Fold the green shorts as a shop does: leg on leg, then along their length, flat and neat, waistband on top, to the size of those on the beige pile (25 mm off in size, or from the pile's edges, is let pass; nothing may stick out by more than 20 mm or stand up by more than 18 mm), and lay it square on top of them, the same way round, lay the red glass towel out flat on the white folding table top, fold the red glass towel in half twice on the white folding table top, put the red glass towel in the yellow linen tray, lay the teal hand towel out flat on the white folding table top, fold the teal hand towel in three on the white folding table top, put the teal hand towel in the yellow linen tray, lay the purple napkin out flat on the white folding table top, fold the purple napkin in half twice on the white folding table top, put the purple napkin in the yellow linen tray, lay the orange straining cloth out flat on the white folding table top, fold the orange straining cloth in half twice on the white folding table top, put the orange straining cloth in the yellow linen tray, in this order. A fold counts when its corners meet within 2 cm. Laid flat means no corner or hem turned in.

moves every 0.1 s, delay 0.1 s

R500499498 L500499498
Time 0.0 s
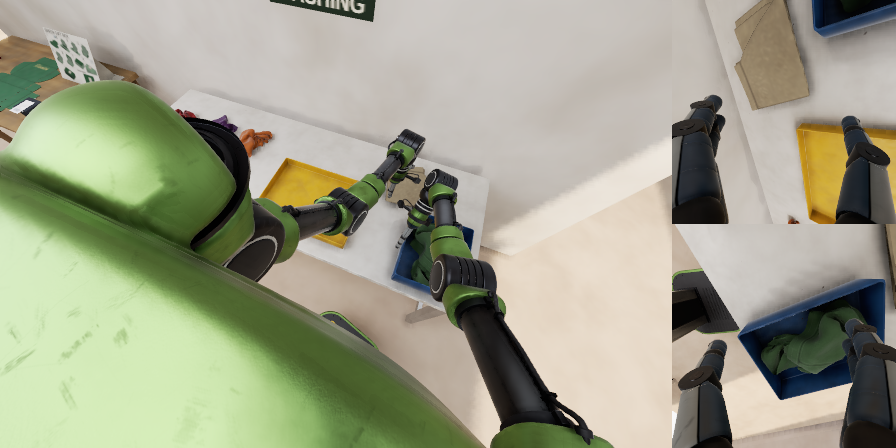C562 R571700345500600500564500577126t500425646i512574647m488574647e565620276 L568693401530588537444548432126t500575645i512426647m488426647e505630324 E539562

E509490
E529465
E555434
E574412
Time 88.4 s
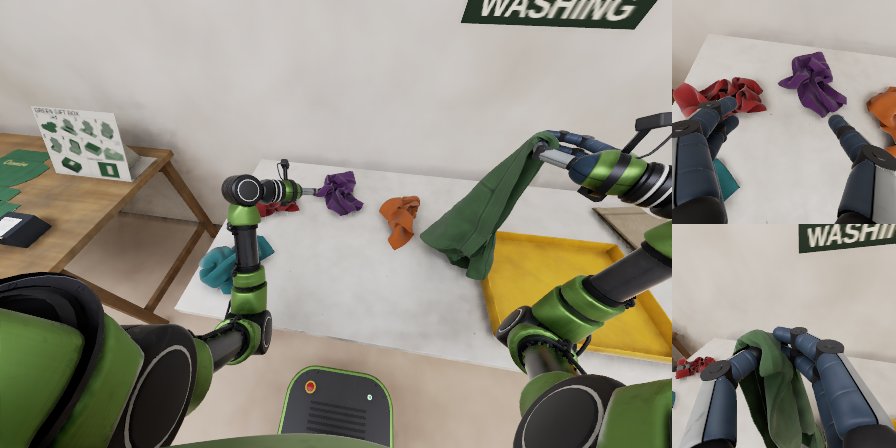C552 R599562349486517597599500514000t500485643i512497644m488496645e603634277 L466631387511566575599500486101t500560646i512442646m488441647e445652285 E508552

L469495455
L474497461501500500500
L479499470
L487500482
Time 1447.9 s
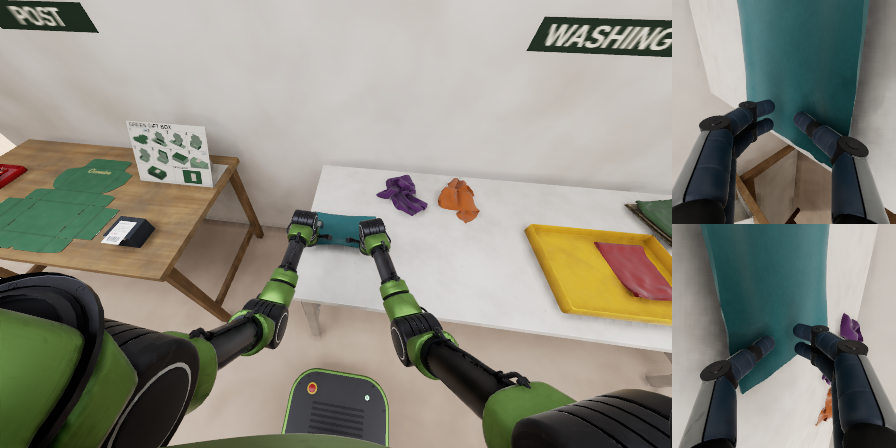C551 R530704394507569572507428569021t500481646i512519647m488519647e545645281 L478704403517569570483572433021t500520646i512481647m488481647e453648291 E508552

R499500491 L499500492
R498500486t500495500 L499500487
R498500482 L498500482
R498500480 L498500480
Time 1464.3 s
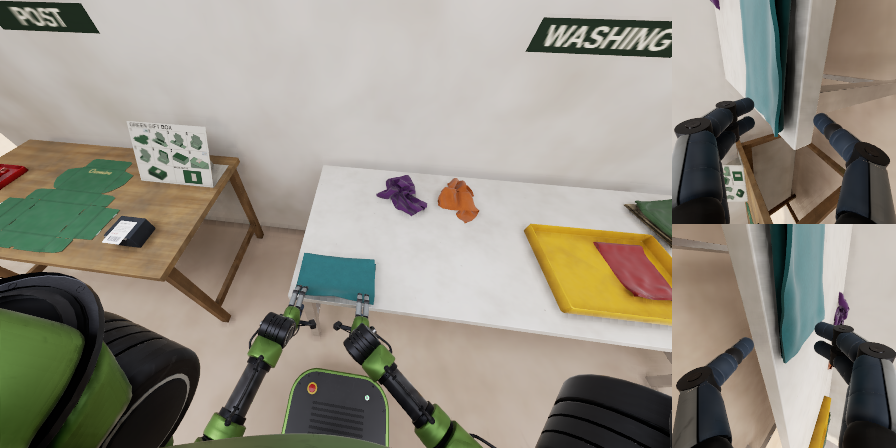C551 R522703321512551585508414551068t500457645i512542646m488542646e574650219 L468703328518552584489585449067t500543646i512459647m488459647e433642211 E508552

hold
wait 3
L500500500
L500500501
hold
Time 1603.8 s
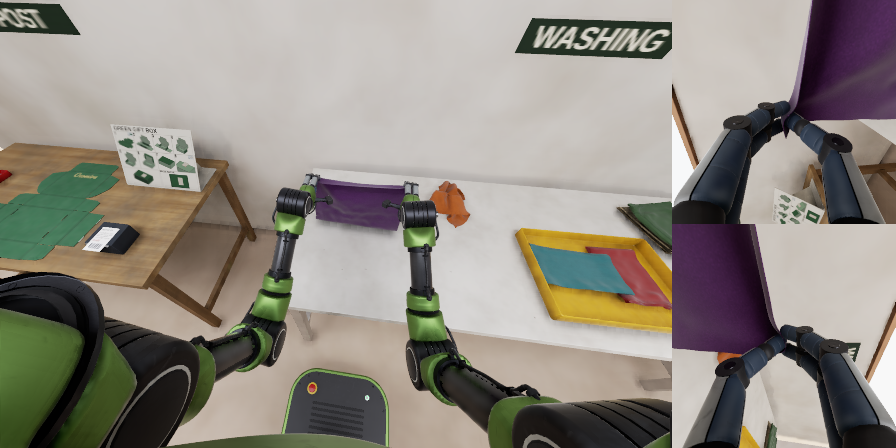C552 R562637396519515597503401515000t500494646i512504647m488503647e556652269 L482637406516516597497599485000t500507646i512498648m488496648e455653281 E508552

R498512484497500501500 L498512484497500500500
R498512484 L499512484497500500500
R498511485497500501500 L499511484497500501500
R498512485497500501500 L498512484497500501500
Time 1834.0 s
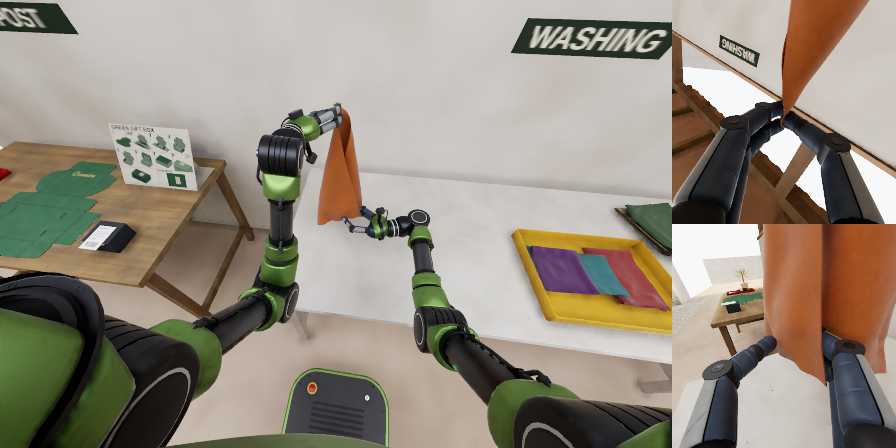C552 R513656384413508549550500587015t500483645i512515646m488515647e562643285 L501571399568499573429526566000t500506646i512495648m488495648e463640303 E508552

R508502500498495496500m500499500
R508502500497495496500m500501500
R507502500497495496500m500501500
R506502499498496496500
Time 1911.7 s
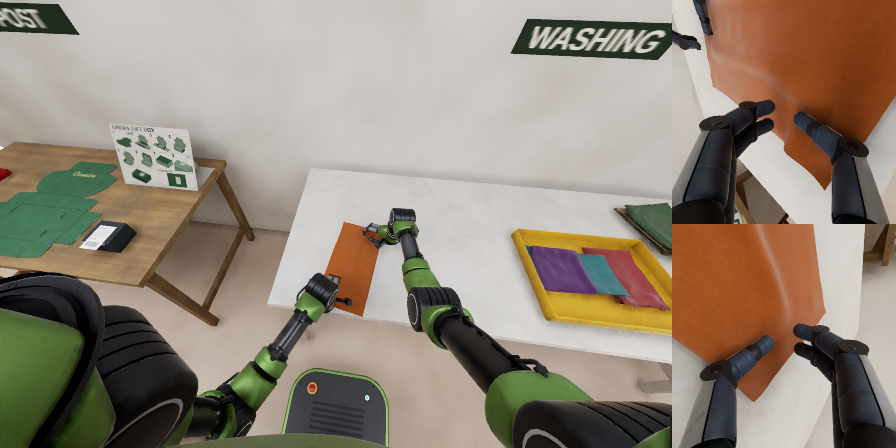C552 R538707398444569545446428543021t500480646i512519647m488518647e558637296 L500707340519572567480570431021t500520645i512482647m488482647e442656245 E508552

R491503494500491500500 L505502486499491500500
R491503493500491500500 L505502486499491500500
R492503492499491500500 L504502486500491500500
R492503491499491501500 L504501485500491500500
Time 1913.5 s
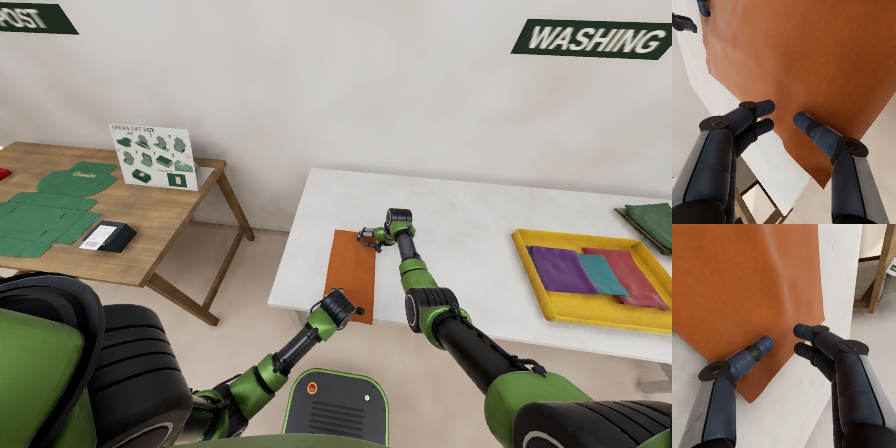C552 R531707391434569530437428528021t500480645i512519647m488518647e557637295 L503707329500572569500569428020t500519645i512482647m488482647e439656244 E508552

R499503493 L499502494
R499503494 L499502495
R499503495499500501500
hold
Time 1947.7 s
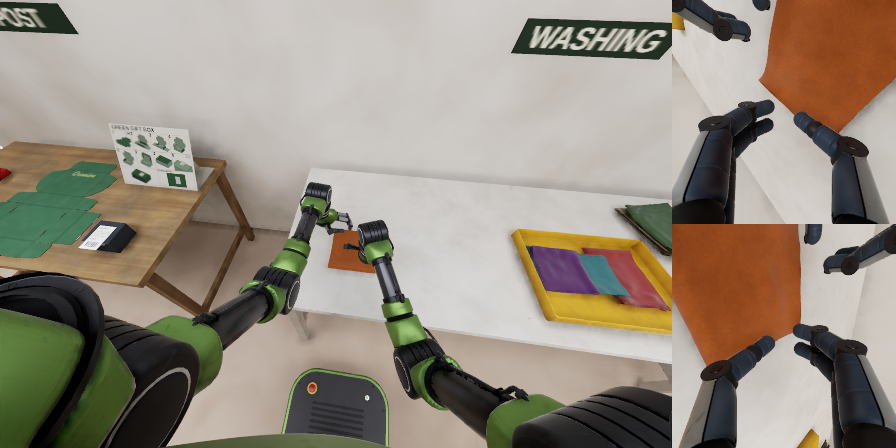C552 R531690374508574566509433574020t500481646i512518647m488518647e550651268 L511690396565575513427566486021t500519645i512481646m488481646e464637308 E508552

R500505498 L501504499
R500509498 L501508499
R501511499 L501510499
R501512499 L501513498
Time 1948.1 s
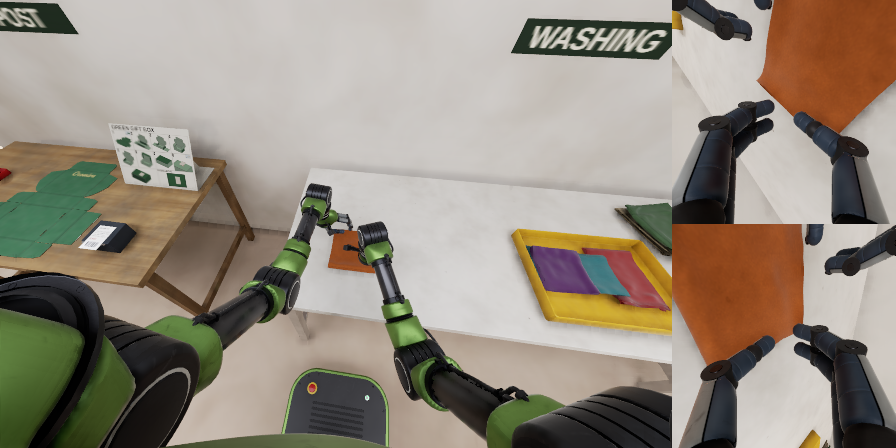C552 R531692374508574566509433574020t500481646i512518647m488518647e550652267 L511692396565575513427566486021t500519645i512481646m488481646e464637308 E508552

R500512499 L501513498
R500513499 L501513498
R500513499 L501512499
R501513498 L501512499
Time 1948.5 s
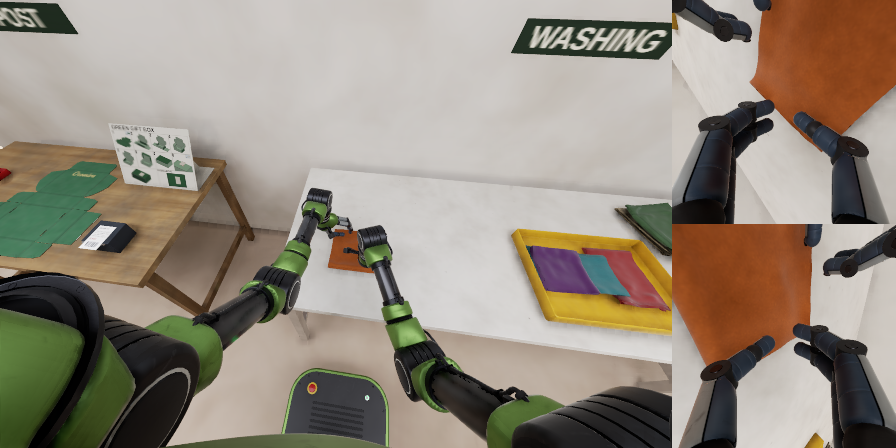C552 R531697374508574566509433574020t500481646i512518647m488518647e550652267 L512697396565575513427566486021t500519645i512481646m488481646e464637308 E508552

R501513498 L500513499500500499500
R500513499 L500513498
R500513499 L500513499
R499512499 L500513499
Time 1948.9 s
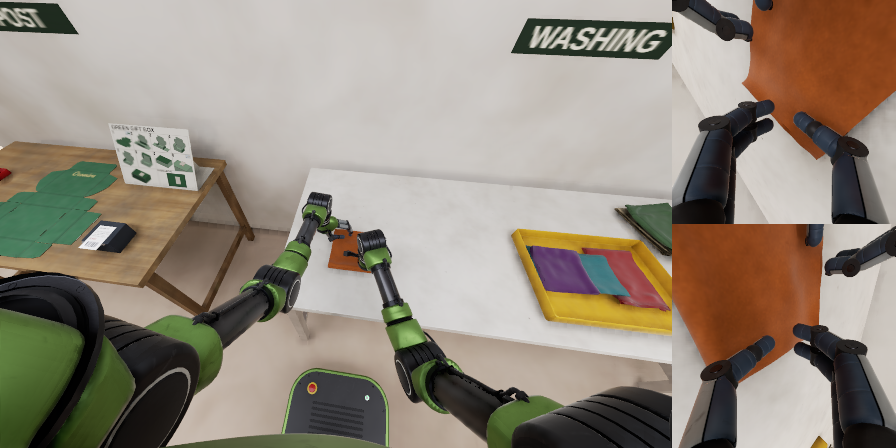C552 R532702374508574566509433574020t500481646i512518647m488518647e550652266 L512702396566574513427567486021t500519645i512481646m488481646e464637308 E508552

R500513498 L500512499
R500511499 L500510499
R500508499 L500507499
R500504499 L500504499
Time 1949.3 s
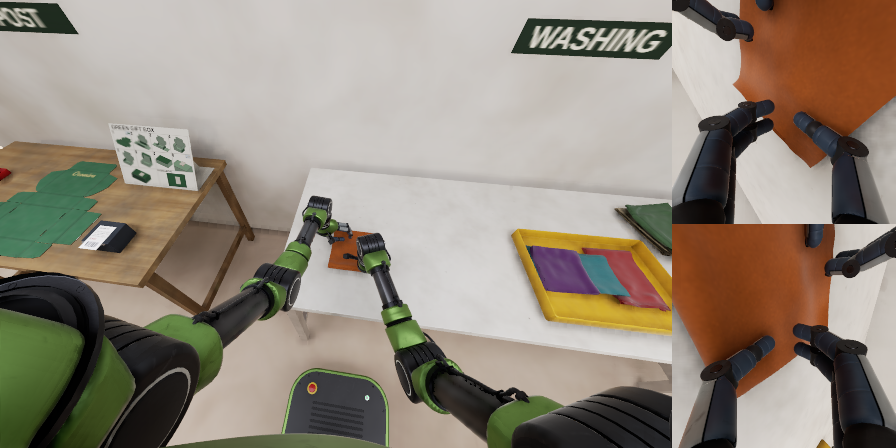C552 R532706374508574566509433574020t500481646i512518647m488518647e550652266 L512706396566574513427567486021t500519645i512481646m488481646e465636309 E508552

hold
Rt500499500
hold
Rt500498500
Lt500501501
L500500499
R500501500t500497501
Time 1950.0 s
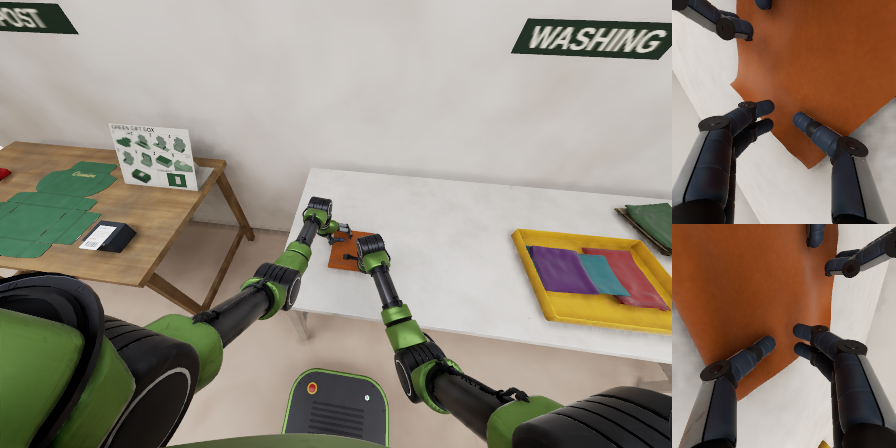C552 R532707374508574566509433574019t500482645i512518647m488518647e550652266 L512707396566574513427567486019t500518645i512481646m488481646e465636310 E508552

L500501499t500502501
R500502499
hold
Lt500503501
Rt500496502
Lt500504501
Rt500495502 L501501499
hold
R501501499500499500500t500494502 L499500497501499500500t500505501
R502501498500498500500 L498500494501497500500
R502502497500496500500 L496500490500496500500
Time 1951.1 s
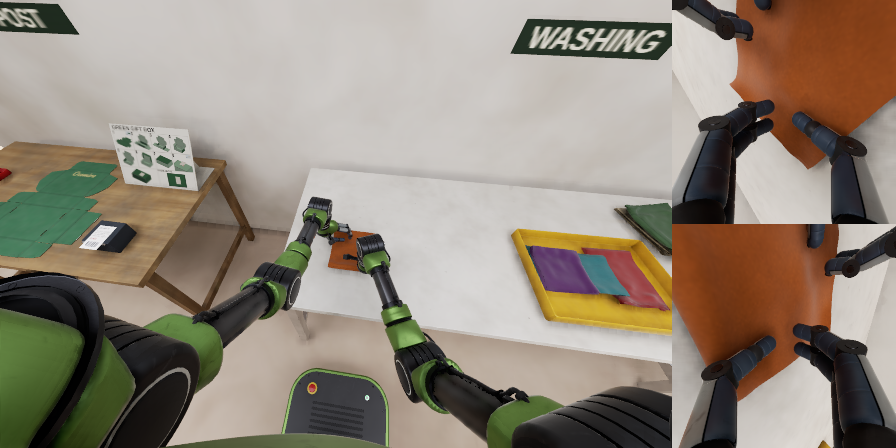C552 R532707374508574566509433574019t500482645i512518647m488518647e550652266 L512707396566574513427567486020t500518645i512481646m488481646e465636310 E508552

R503502496501494500500t500493502 L495500487500495500500t500505501
R503502495500493500500 L495500486500494500500
R503502494500493500500 L495501485500493500500
R503502494500493500500 L495501485500493500500
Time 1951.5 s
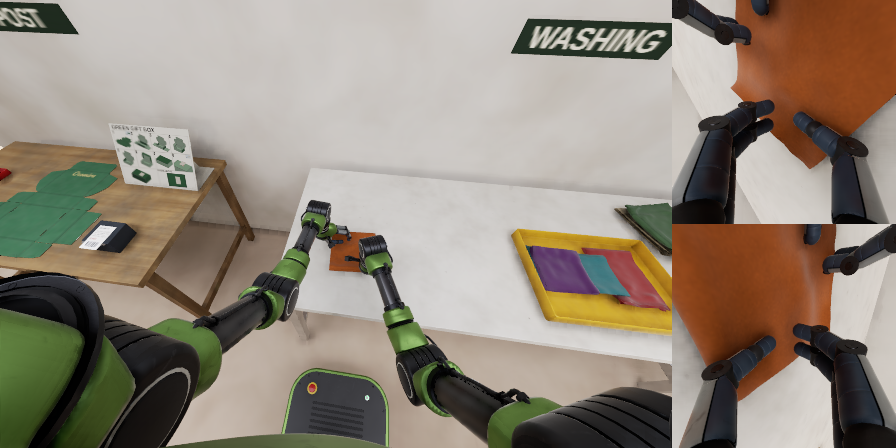C552 R532707373504574567505433574019t500482645i512518647m488518647e551653265 L510707393565574517428567482021t500519645i512481646m488481646e463640304 E508552

R502502494500493500500t500492502 L495501485500493500500
R502502494500493500500 L495501485500493500500
R502502494500494500500 L495501485500493500500
R502502494500494500500t500491501 L495501485499494500500
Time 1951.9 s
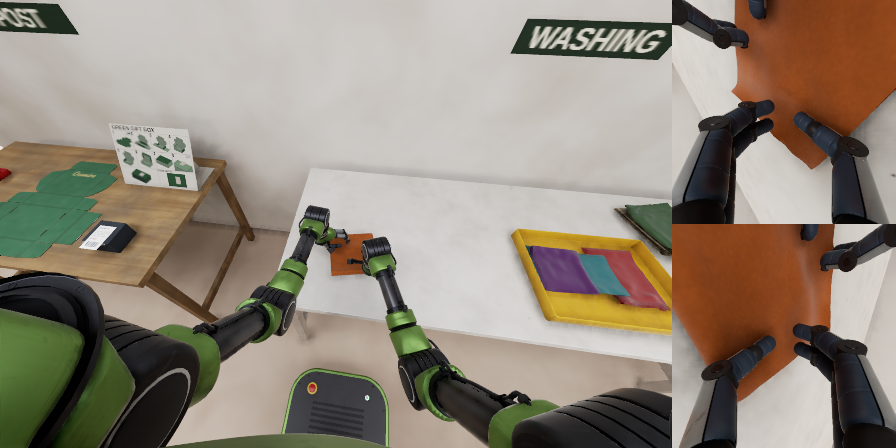C552 R532707372498574568499432574019t500482645i512518647m488518647e552653263 L509707388563574523430567476021t500519645i512481646m488481646e461645297 E508552

R502502495499494499500 L495501485499494500500
R501502495499493499500 L496501485500494500500
R501502495500493500500t500491502 L496501485500493500500
R501502495500493500500 L496502485500493500500
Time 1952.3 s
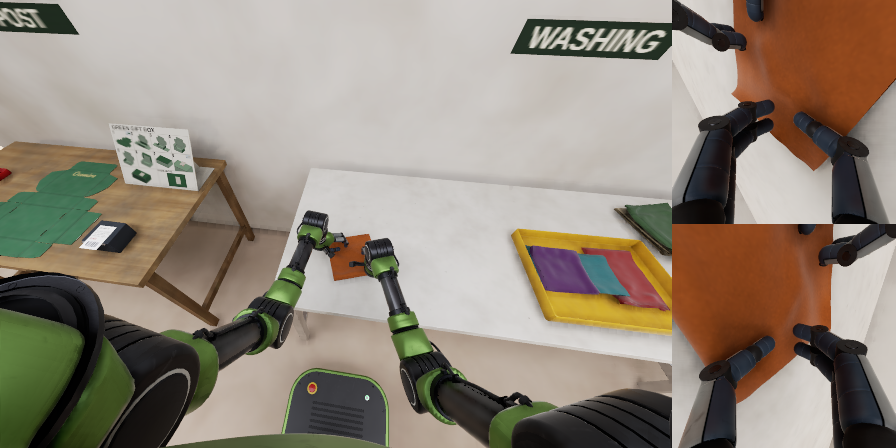C552 R533707371493574567493433574020t500481645i512518647m488518647e553654262 L507707384561574528432567470021t500519645i512481646m488481646e460648291 E508552

R501503495500494500500 L497502485500494500500t500504502
R501503495500494500500 L497501485500494500500
R501503494499494500500 L497501484500494500500
R500503494499493500500 L497501484500493500500
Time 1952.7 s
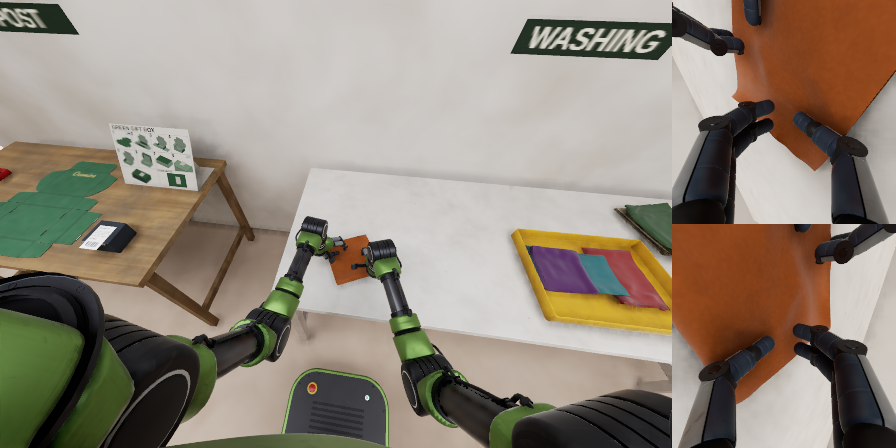C552 R533707370488574567487432572020t500481645i512518647m488518647e553654260 L506707380559574533435567465020t500519646i512481646m488481646e458651285 E508552

R500503494499493500500t500491503 L497502484499493500500
R500503495500493500500 L497502485499494500500
R500503495500494500500 L497502485500494500500t500505501
R500503495500494500500 L497501484500494500500
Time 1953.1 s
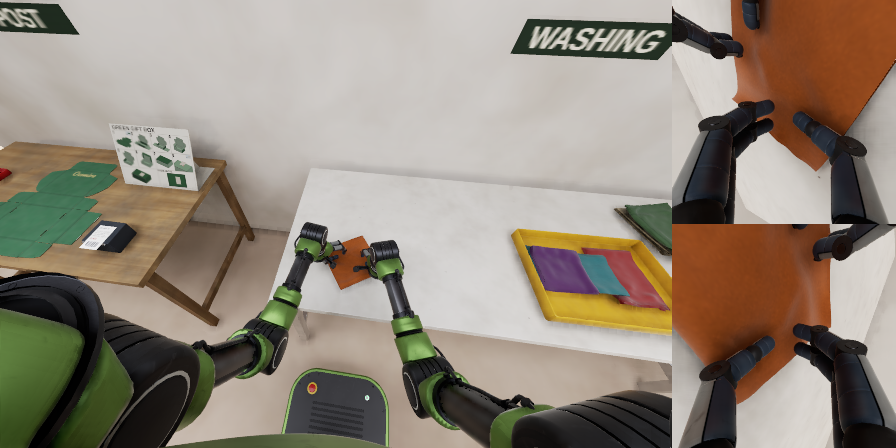C552 R533707369483574565481433571020t500481645i512518647m488518647e554654260 L504707375556574537438567460020t500518646i512481646m488481646e457653279 E508552

R499503495499494500500 L498501484500494500500
R499503495499493500500 L498501484500494500500t500506501
R499503494499493500500 L498501485500493500500
R499503494500494500500t500490503 L498502484499493500500
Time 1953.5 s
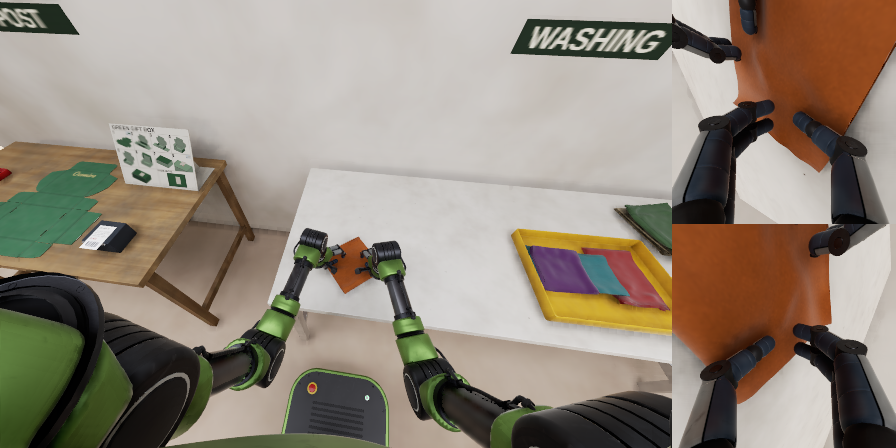C552 R532707368478574564476433570020t500481645i512518647m488518647e554654259 L504707370553574541441567456020t500519646i512481646m488481646e456654273 E508552

R499503494500494500500 L498501484499494500500
R498503494500494500500 L499501484500494500500
R498503494499494500500 L499501484500494500500
R498503494499494500500t500490502 L499501485500494500500
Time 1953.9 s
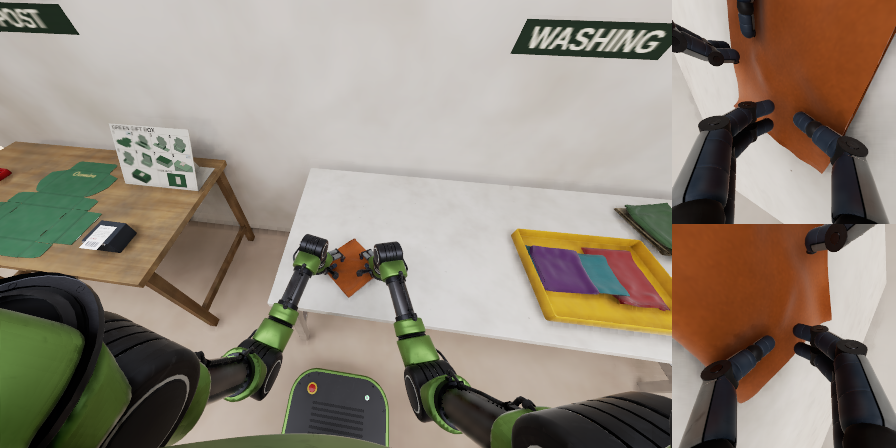C552 R532707366473574562470432567020t500481646i512518647m488518647e555655258 L503707365550574545444567451021t500519645i512481646m488481646e454656268 E508552

R499503494499494500500 L499502485500494500500
R499504495500495500500 L499502487500495500500
R499503495500496500500 L500502489
R499503496 L500501493500498500500
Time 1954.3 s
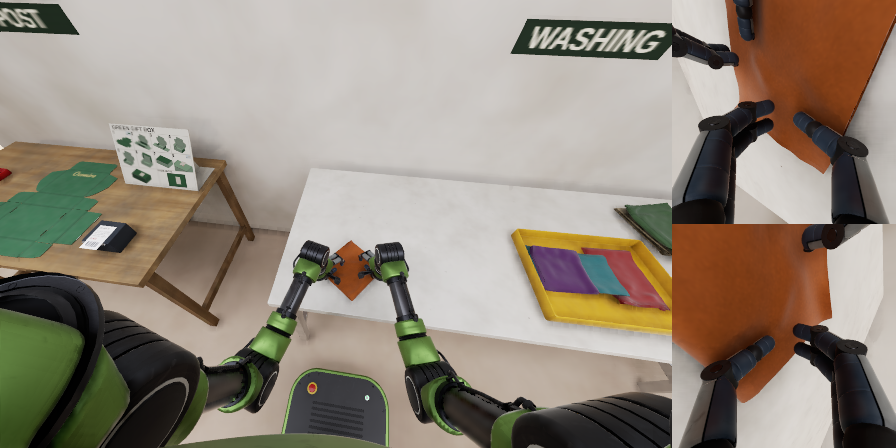C552 R531707365469574560466432565020t500481646i512518647m488518647e555655257 L502707361546574549448567447020t500519645i512481646m488481646e453656263 E508552

Rt500489502
hold
hold
R500503497499499500500 L500502496499499500500
R499502497499497500500 L499502493499498500500
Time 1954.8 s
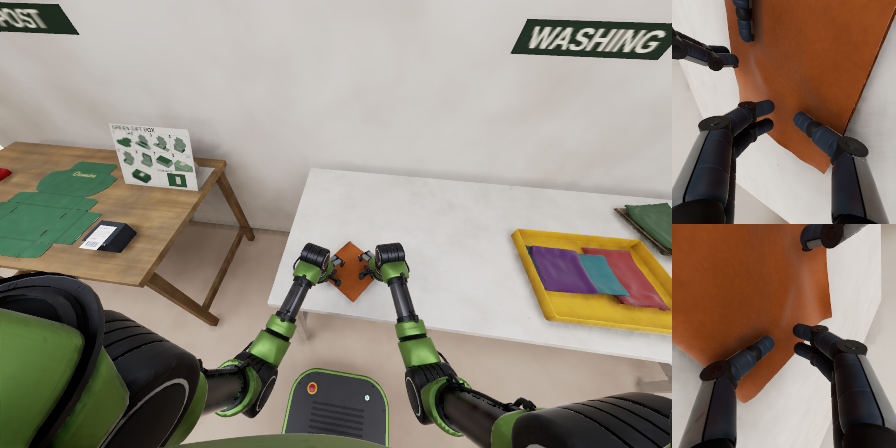C552 R531707364467574559464432564020t500481645i512518647m488518647e555655257 L502707360545574550449567446020t500519645i512481646m488481646e452657262 E508552

R499502496499495500500 L499502489499496500500t500506502
R498502495498494500500 L499503486499495500500
R497502494499493500500 L499502485499493500500
R497502493499493500500 L500502484499493500500t500507502
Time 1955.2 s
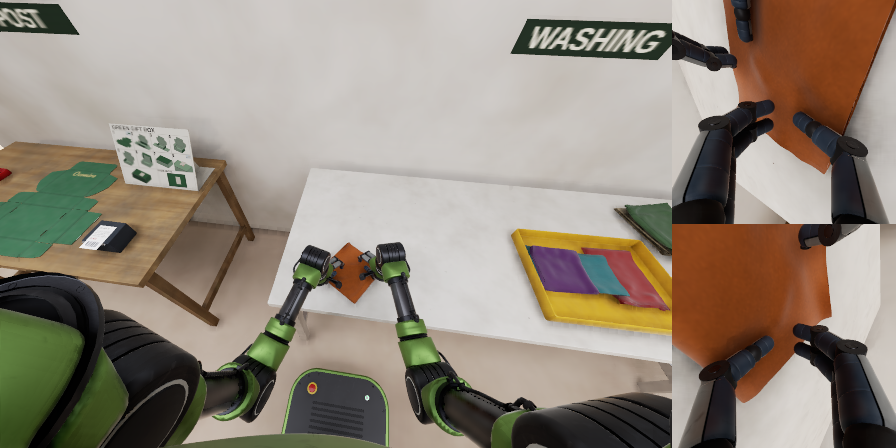C552 R531707364465574557461433563021t500480645i512518647m488518647e555655257 L502707357543574551451567444020t500518645i512481646m488481646e451657259 E508552

R497503493499492500500t500491502 L500502483499492500500
R497503493499492500500 L500502483499492500500
R497503493500492500500t500492502 L500502483500492500500
R497503493500492500500 L500502484500493500500t500508502
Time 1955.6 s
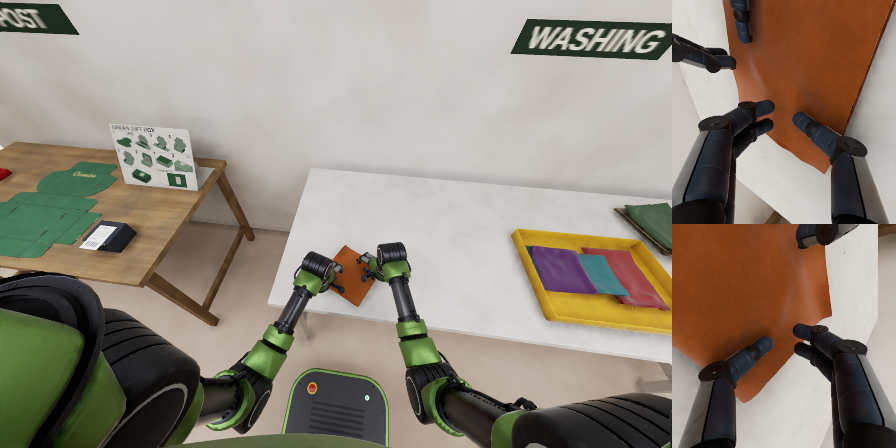C552 R529707362460574553456433560022t500480646i512518647m488518647e555655257 L502707352538575554457566439020t500518645i512481646m488481646e450657255 E508552

R496503492500492500500 L500502484500493500500
R496503492499492500500t500492502 L500502484499493500500
R496503492499492500500 L500502484499492500500
R497503492500492500500t500493503 L500502483500492500500t500508502
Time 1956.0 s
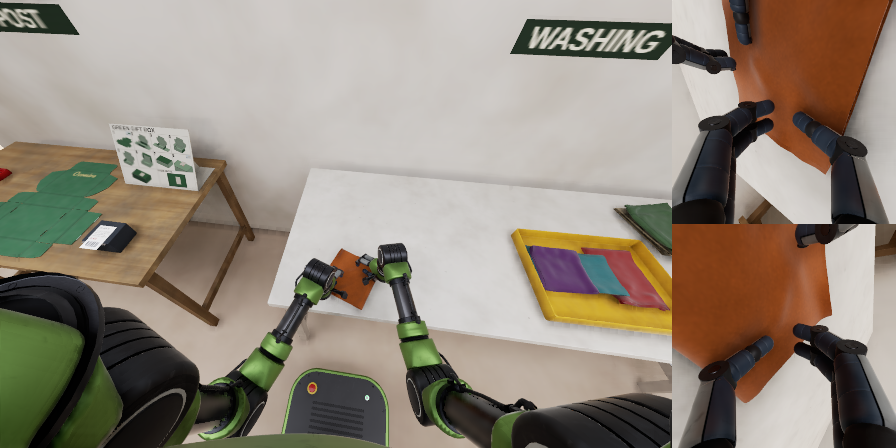C552 R528707360455574549450433555021t500480645i512518647m488518647e555655256 L502707347533575558462567435020t500518645i512481646m488481646e447657251 E508552

R497502492500492500500 L500502484500493500500t500509502
R496502492500492500500t500493502 L500502484500493500500
R496502492499492500500 L500502484500493500500
R496503491499492500500 L501502484500492500500
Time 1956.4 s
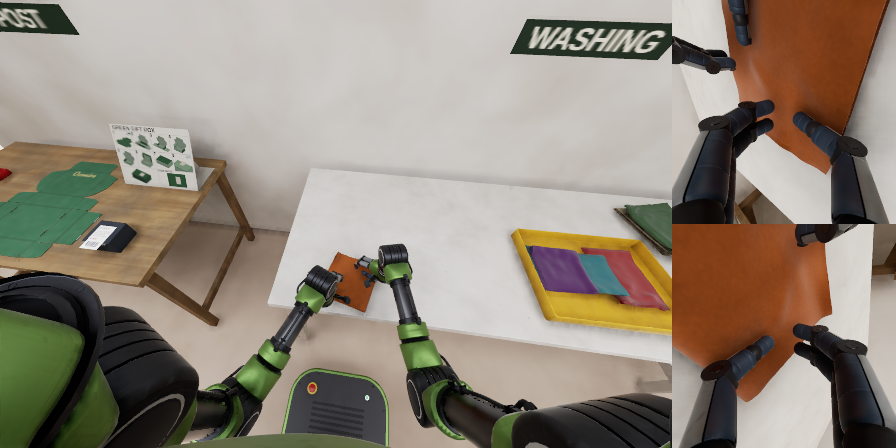C552 R527706358450574545445433550021t500480646i512518647m488518647e556655256 L502707342528575560468567432020t500519645i512481646m488481646e445657248 E508552

R496503491500492500500 L501502484499492500500
R496502490500492500500 L500502483499492500500
R496502490500492500500 L500503483499493500500
R496502489499492500500 L500503483500493500500
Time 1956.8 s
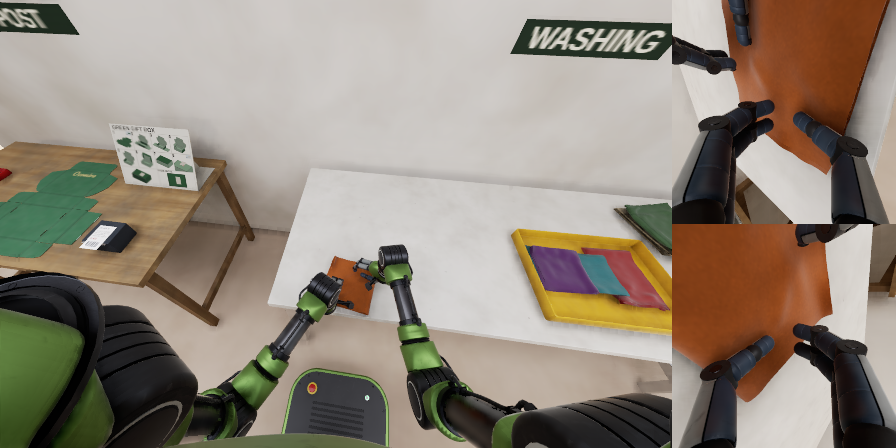C552 R526707355446574540440433544021t500480646i512518647m488518647e556655255 L502707337522575563475566429020t500519645i512481646m488481646e443656245 E508552

R496503489499492500500 L499502484500492500500t500509502
R496503488499492500500t500493501 L499502484500492500500
R496502488500492500500 L499502484500492500500
R496502488500492500500 L499502484499492500500
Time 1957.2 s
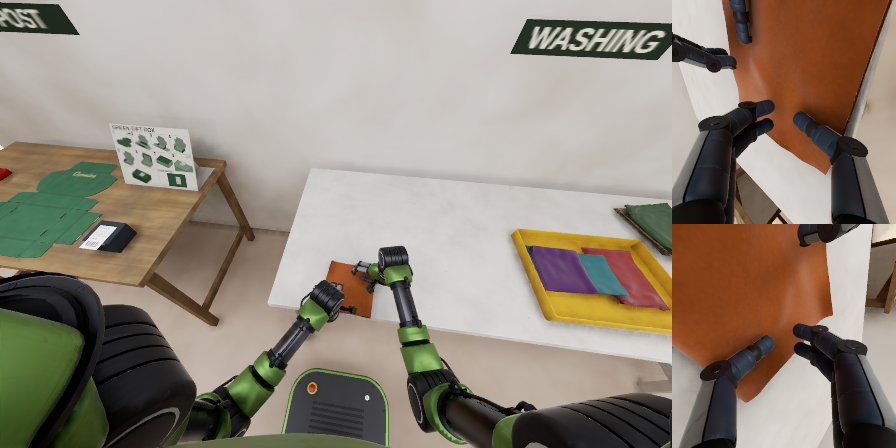C552 R524707352443575534436434539020t500481646i512518647m488518647e556656254 L502707332516575565482567428020t500519645i512481646m488481646e440656243 E508552

R497502487500492501500t500493502 L499502484499492500500
R497502487500492501500t500494502 L499502484499493500500
R497502488499493500500 L499502486500494500500t500509502
R498502491499495500500 L499502489500495500500
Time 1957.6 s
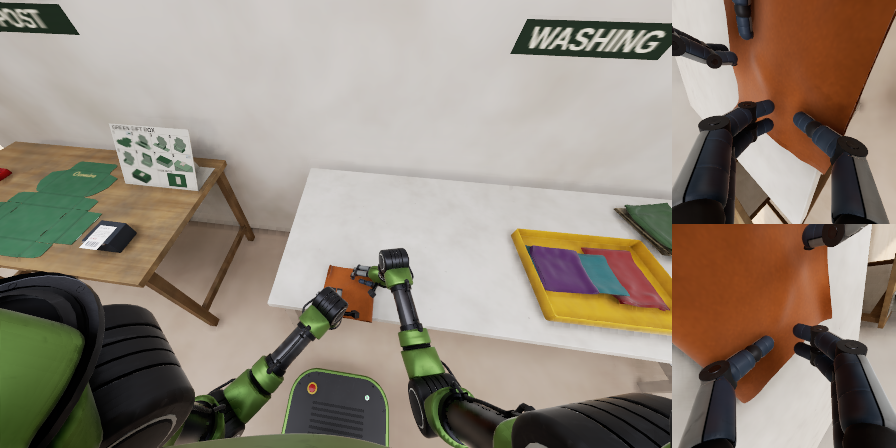C552 R523707348440574529433433532021t500480645i512518647m488518647e556656252 L502707327510575566489566426020t500519645i512481646m488481646e438656242 E508552

R498502494
R499502496500498500500 L499502496
R499502497500499500500
Lt500510502
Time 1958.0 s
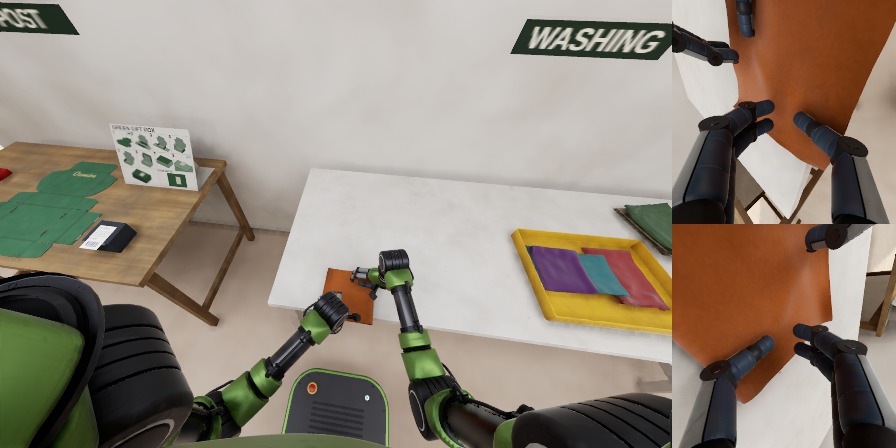C552 R523707346439575526432433530020t500481645i512518647m488518647e556656251 L501707325507575566492567426021t500519645i512481646m488481646e436655242 E508552

hold
hold
R500502496 L499502496500500501500
R500501495500500501500 L499502494t500509502
R500501495
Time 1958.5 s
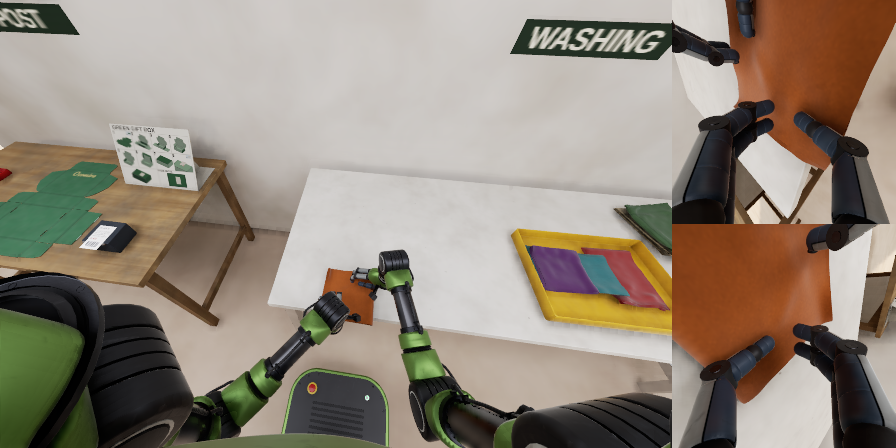C552 R523707345438575526431433529020t500481645i512518647m488518647e556656251 L501707325507575566492567426021t500520645i512481646m488481646e436655241 E508552

L499502496
hold
R500502498
hold
R500501498 L499501498
R500497498500501500500 L499498498
R501492497 L499493498
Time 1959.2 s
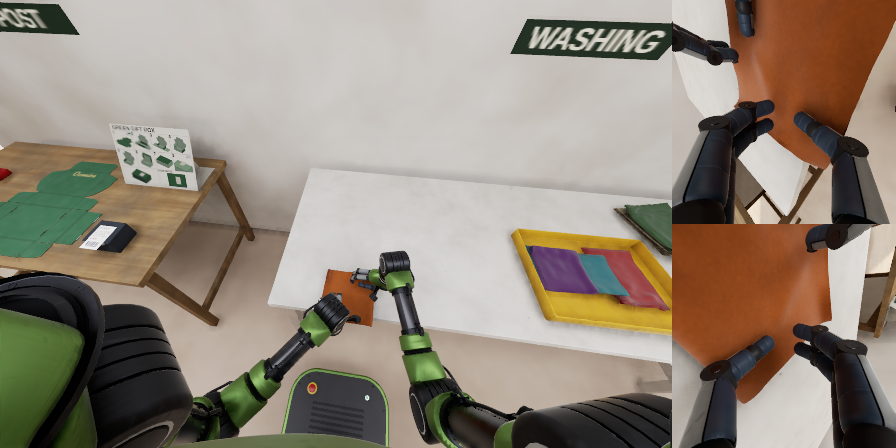C552 R523707344438574526432433529021t500481646i512518647m488518647e556656250 L501707324507575566492567426021t500520645i512481646m488481646e435655241 E508552

R502484497500502500500 L499488498
R503479497501504500500t500497500 L499484498t500504501
R504479495502508501500t500503499m500501500 L498484497502502500500t500499499
R506484491502512502500i500501500 L497488496503505499500t500494498i500499500m500499500
